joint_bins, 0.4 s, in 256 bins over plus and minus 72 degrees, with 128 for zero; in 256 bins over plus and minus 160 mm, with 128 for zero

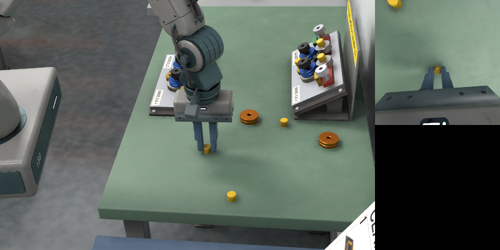R joints -24 40 -34 118 41 34 60, 506 -25 20, 1 0 -100, -99 16 -1, 16. Torso joints 576. Base. Camera 502 -984 790, -3 80 -60, 100 -2 -7

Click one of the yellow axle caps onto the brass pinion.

109 117 118 132 118 136 146 20 128 128 128 128
